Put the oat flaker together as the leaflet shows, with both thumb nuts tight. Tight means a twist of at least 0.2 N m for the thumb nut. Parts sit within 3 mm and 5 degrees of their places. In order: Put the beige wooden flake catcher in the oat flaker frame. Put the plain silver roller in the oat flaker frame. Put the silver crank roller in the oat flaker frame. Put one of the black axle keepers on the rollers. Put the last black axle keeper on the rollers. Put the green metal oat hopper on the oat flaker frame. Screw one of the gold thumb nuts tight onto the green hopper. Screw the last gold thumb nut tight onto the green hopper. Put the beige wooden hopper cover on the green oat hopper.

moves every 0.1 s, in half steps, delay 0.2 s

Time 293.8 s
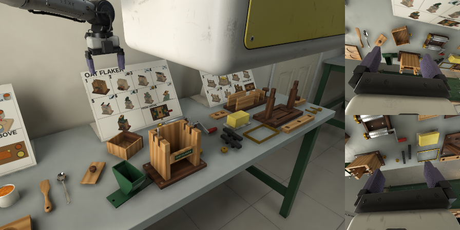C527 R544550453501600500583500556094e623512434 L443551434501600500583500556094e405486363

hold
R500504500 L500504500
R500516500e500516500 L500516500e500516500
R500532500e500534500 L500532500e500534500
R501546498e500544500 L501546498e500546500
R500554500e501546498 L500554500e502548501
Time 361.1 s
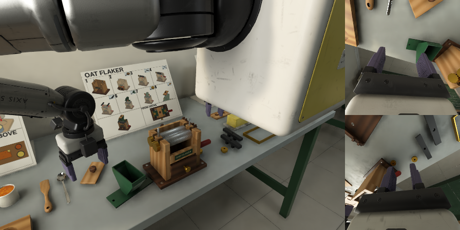C527 R542592425498600502599502511035e592507476 L445595356501600500570500572076e408508296

R543528504499472497500e554532495
R539526502499472497500e552530494
R535530502498472499500e548532489
R534544499498474499500e549546484
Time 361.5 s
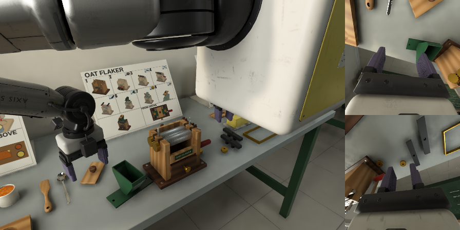C527 R550597426500600501596500529035e601512476 L445595356501600500570500572076e408508296

R533554498498476499500e549556480
R527554496500482500500e538552479
R517544497500486500500
R508532498500492500500
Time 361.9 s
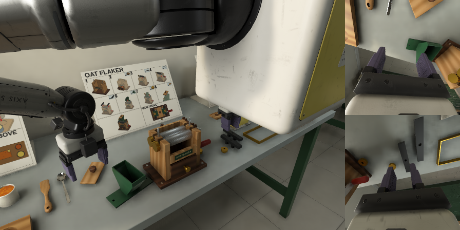C527 R558609426500600500588500548035e614524471 L445595356501600500570500572076e408508296

R504520501500496500500
hold
hold
hold
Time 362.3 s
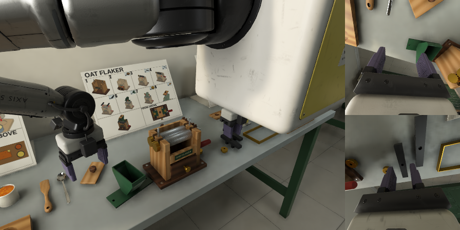C527 R559614426501600500586500552035e614527471 L445595356501600500569500572076e408508296

hold
R501500498
hold
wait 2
R500504500500500500503
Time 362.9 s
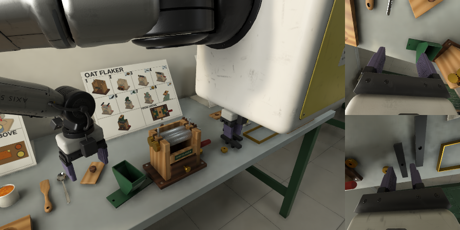C527 R559613426501600500586500552035e614527471 L445595356501600500570500572076e408508296

R500508500
R498514499
R497518501500498500497
R497520501
R500522500
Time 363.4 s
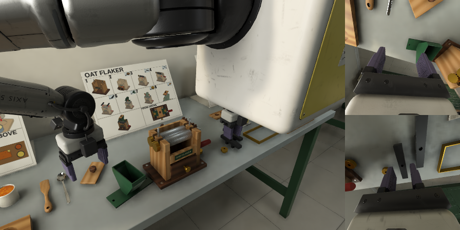C527 R559616426501600500586500552038e613528470 L445595356500600500570500572076e408508296

R500522500500500500493e503520492
R500520500
R500516500e508518491
R499510502
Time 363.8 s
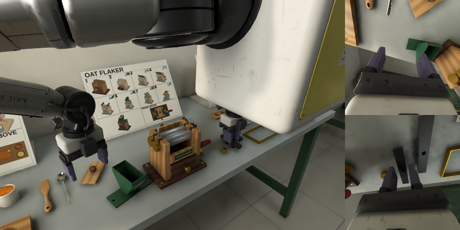C527 R559620426501600500585500552030e613532469 L445595356500600500570500572076e408508296

Re509510494
hold
hold
hold
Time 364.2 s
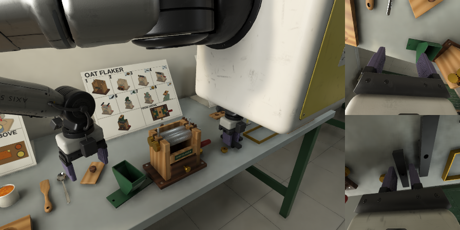C527 R559622426501600500585500553030e614534468 L445595356500600500569500572076e408508296

R500500500500500500494
hold
hold
hold
R500500500500500500494
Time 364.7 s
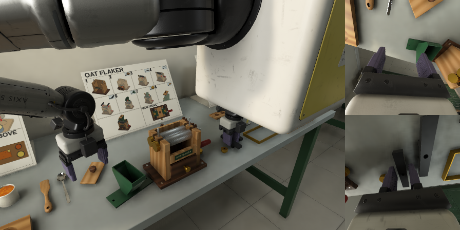C527 R559622426501600500585500552024e615534468 L445595356500600500570500572076e408508296

hold
R500500500500500500494
hold
R500500500500500500494
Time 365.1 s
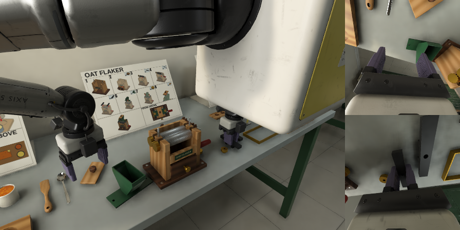C527 R559622426501600500585500552017e615534468 L445595356500600500570500572076e408508296

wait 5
R500494500500500500490
R500484500
R499470502
R499458502
R498442503
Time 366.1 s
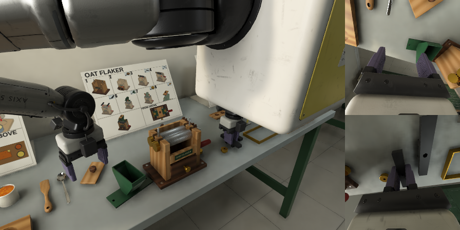C527 R559620426501600500585500552017e616532468 L445595356501600500570500572076e408508296

R498430503
R498424503
R496424502
R490424501e497458512
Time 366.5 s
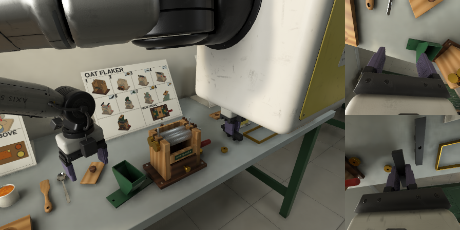C527 R558606426500600500585500552017e619525470 L445595356501600500570500572076e408508296

R481426497
R468432493500498500500
R457440488500496500500
R448448485
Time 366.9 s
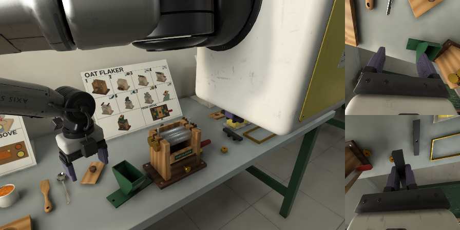C527 R555590426500600500585500553017e616517473 L445595356501600500570500572076e408508296

R443454484501496498500
R440458482
R438460478500496500500e419478506
R438468471
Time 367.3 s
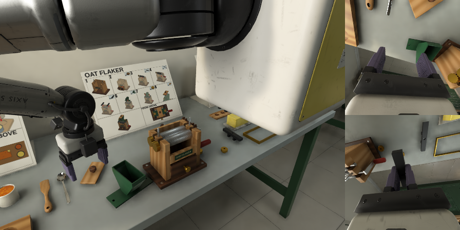C527 R544579423501600501583499555017e601513476 L445595356500600500570500572076e408508296

R437478465
R438488459
R438492456
R439496455
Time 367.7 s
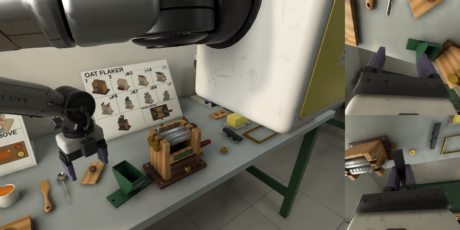C527 R530573416501600501583499556017e582511475 L445595356500600500569500572076e408508296

R440498453e415506477
R441498451
R438498452499498502500
R438498452
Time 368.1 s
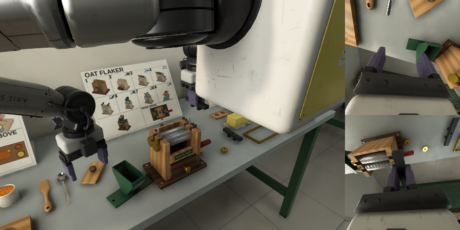C527 R517572406501600501583499556017e563513470 L445595356500600500570500572076e408509296

R437498451
R438496452
R438498452
R439502455
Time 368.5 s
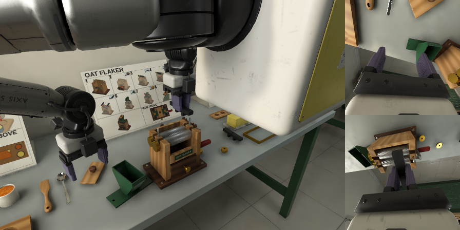C527 R505572397501600500582499557017e551514464 L445595357500600500570500572076e408508296

R444510458
R464524471
R483536486
R493532496
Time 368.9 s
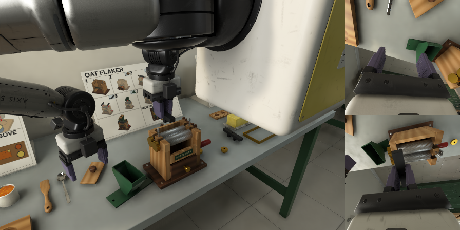C527 R491573386501600500582499557017e536517453 L445595356500600500570500572076e408508296

R497520498
hold
R500502500
hold
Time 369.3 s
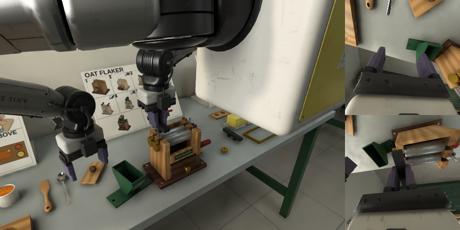C527 R490578384501600500582500557017e535520451 L445595356500600500570500572076e408508296

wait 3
R502502501
R501504503
R499506502500502500500
R499508502
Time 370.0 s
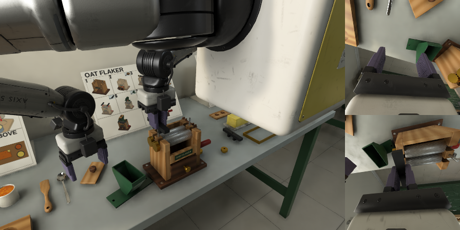C527 R490579385501600500582500557017e535520451 L445595356501600500570500572076e408508296

R500508500
R500508500
R500508500
R500508500
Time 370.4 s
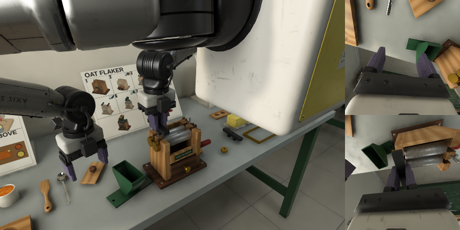C527 R490581385501600500583500556017e536521451 L445595356501600500570500572076e408508296

R500508500
R500508500
R500508500
R500508500
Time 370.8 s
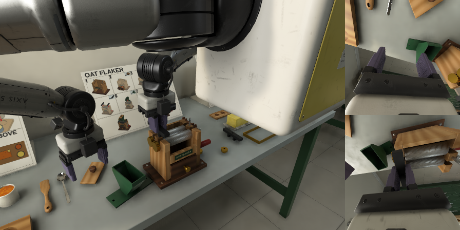C527 R490583385501600500583500556017e536522451 L445595356500600500570500572076e408508296

R500508500
R500506500
R500506500
R500508500
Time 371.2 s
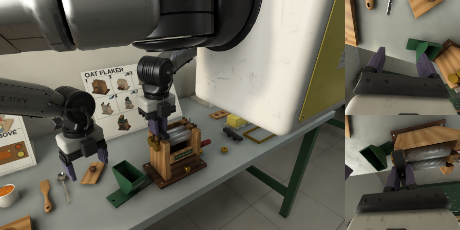C527 R490584385501600500583500556017e536523451 L445595356500600500570500572076e408508296

R500508500
R502506501
R502508501
R500508500
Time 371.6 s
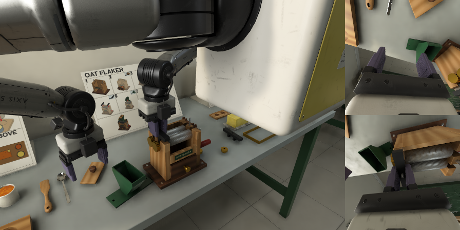C527 R490586385501600500583500556017e536524450 L445595356500600500570500572076e408508296

R500508500
R500508500
R500508500
R500506500
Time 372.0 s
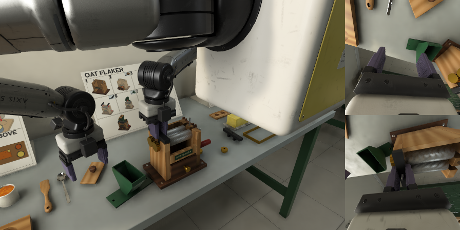C527 R490588385501600500583500556017e536525450 L445595356500600500570500572076e408508296

R500500500
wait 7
R500500500500500500515
hold
hold
hold
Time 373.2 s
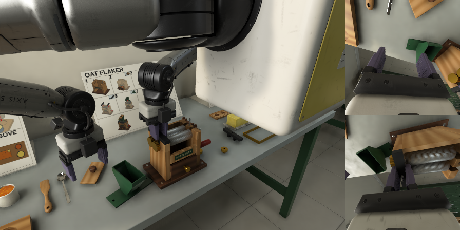C527 R490588385501600500583500556017e536525450 L445595356500600500570500572076e408508296

hold
hold
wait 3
R500494500
R500484500500500500504
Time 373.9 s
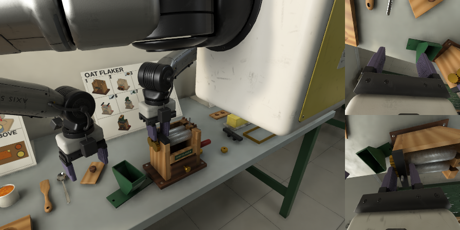C527 R490588385501600500583500556032e536525450 L445595356500600500570500572076e408508296

R500470500
R501456503
R513446513
R523446520
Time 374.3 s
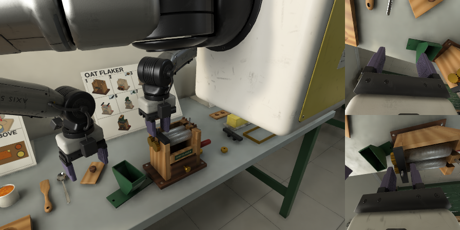C527 R490582385501600500583500556036e536522451 L445595356501600500570500572076e408508296

R519466515
R507488504
R500498500500500500503
hold
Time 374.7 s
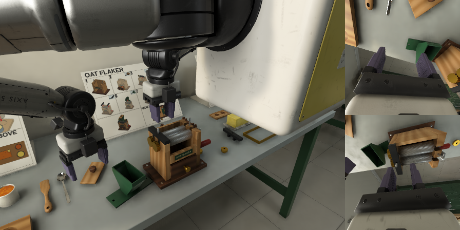C527 R493574388500600500583500556036e539517455 L445595356501600500570500572076e408508296

hold
hold
R498500499500500500495
hold
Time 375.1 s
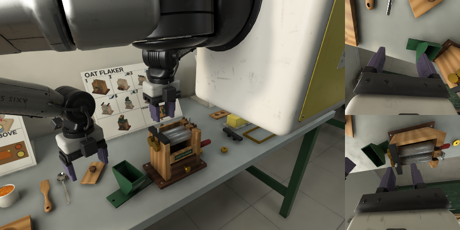C527 R493574388500600500583500556039e539517455 L445595356501600500570500572076e408508296

hold
R501500498500500500505
hold
R514500512
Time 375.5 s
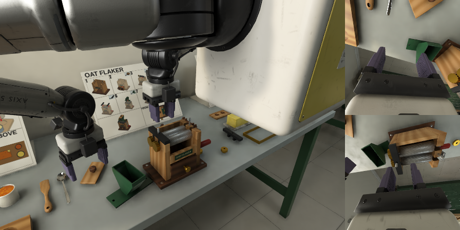C527 R493574388500600500583500556034e539517455 L445595356500600500570500572076e408508296

R539500535
R557502552
R562502555
R562500555
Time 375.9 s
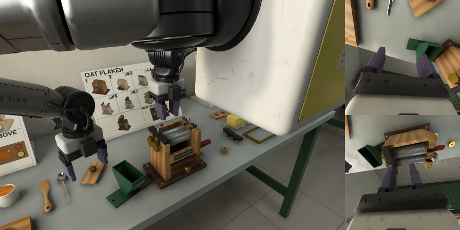C527 R499574393500600500583500556034e543517458 L445595356501600500570500572076e408508295

R562500555
R560502554
R561502553
R561506553
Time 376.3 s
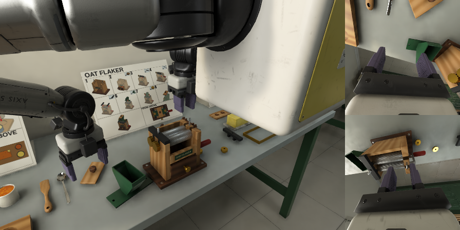C527 R514575406500600500583500556034e563514470 L445595356501600500570500572076e408508295

R562512551
R562520548
R563528547499502497500
R562532544501504498500
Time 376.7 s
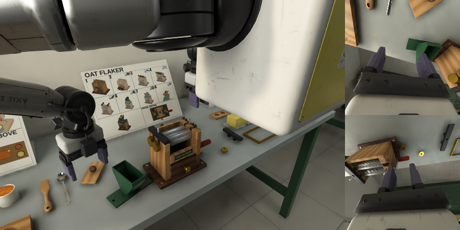C527 R525576416500600500583500556034e578513474 L445595356501600500570500572076e408508295

R561534543500504500500
R562536541500504500500
R561534543500504500500e583498495
R561534543500504500500
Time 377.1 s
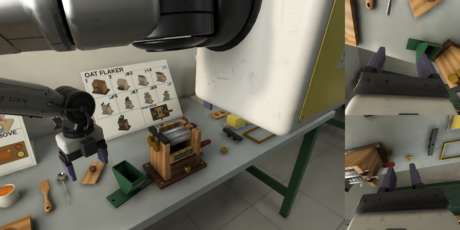C527 R540585427501600500584500554034e602515475 L445595356501600500570500572076e408508295

R559534544
R557542538501502498500
R552552530501502498500
R544564520500502500500
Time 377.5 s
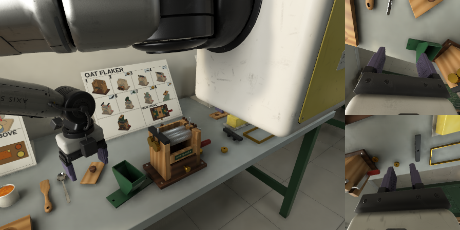C527 R552591435501600500585500552034e616515473 L445595356501600500570500572076e408509295

R537572510
R528568504
R521556502e503520492
R516542501
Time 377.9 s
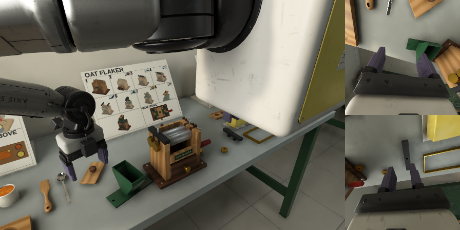C527 R562607439501600500586499551034e626521469 L445595356501600500569500572076e408509295

R509526501
R504514501
hold
hold
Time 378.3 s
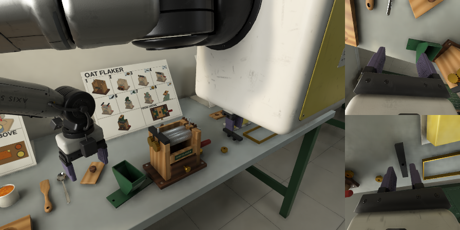C527 R564614439501600500586499551034e626524468 L445595356501600500569500572076e408508296

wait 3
R500504500
R500510500500500500503
R500518500
R500524500500502500497
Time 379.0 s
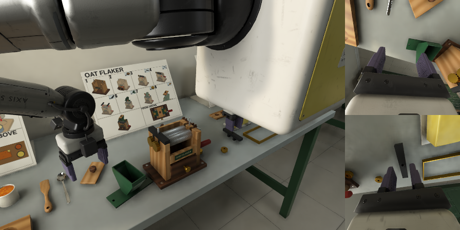C527 R564614439501600500586499551034e626524468 L445595356501600500570500572076e408508296

R498528499
R498528499
R500520500
R502512501
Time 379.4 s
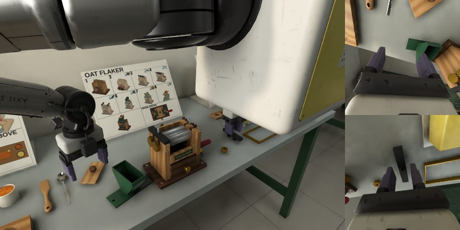C527 R564620439501600500586499550032e624527468 L445595356500600500569500572076e408508296

hold
hold
R500500500500500500494
hold
